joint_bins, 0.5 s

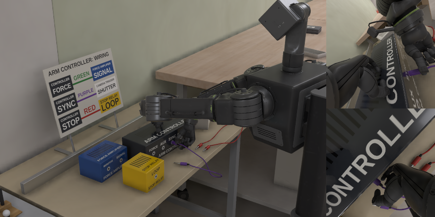R joints 75 16 -107 62 108 -49 120, 557 16 858, -9 86 -50, 7 -49 -87, 15, tips 14 20 92, 14 59 91, 5 36 62, -8 35 53, -18 33 49. L joints 80 22 -106 60 117 -27 -35, 644 40 917, 7 -11 -99, -55 83 -13, 14, tips 15 -21 88, 14 -58 91, 5 -37 62, -8 -34 56, -18 -33 50. Torso joints 788. Base. Camera -609 1172 1736, 68 -62 -39, -68 -73 -1

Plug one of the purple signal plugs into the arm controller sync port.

135 141 126 146 124 127 131 45 128 131 127 128 126 129 128 128 128 128 128 128 128 128 128 142 136 120 146 125 130 143 48 127 127 128 128 128 128 128 128 128 128 128 128 128 128 128 128 128 128 128
